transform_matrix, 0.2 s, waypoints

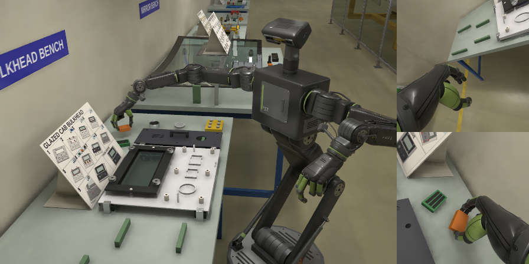R 531 -624 59, 0 0 -100, 99 -14 0, 51, tips 15 13 124, 24 79 125, 6 79 126, -10 40 58, -21 40 53. L 376 452 198, 0 0 -100, -98 18 0, 44, tips 15 -17 124, 23 -76 126, 6 -76 125, -10 -40 66, -22 -39 59. Base. Camera 1151 1029 846, -49 -76 -43, -83 55 -1
right matrix: 0.144 0.990 0.003 0.531 0.990 -0.144 -0.001 -0.624 0.000 0.003 -1.000 0.059; gripper: 0.051; thumb: 0.015 0.013 0.124; index: 0.024 0.079 0.125; middle: 0.006 0.079 0.126; ring: -0.010 0.040 0.058; little: -0.021 0.040 0.053
left matrix: -0.181 -0.983 0.004 0.376 -0.983 0.181 -0.001 0.452 0.001 -0.004 -1.000 0.198; gripper: 0.044; thumb: 0.015 -0.017 0.124; index: 0.023 -0.076 0.126; middle: 0.006 -0.076 0.125; ring: -0.010 -0.040 0.066; little: -0.022 -0.039 0.059
base: 0.000 0.000 0.000

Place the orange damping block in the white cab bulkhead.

right matrix: 0.118 0.993 0.002 0.529 0.993 -0.118 0.000 -0.604 0.000 0.002 -1.000 0.100; gripper: 0.036; thumb: 0.016 0.034 0.121; index: 0.023 0.069 0.124; middle: 0.006 0.068 0.123; ring: -0.010 0.041 0.057; little: -0.021 0.041 0.052
left matrix: -0.181 -0.983 0.004 0.376 -0.983 0.181 -0.002 0.452 0.002 -0.004 -1.000 0.198; middle: 0.006 -0.076 0.126; ring: -0.010 -0.040 0.065; little: -0.021 -0.039 0.060
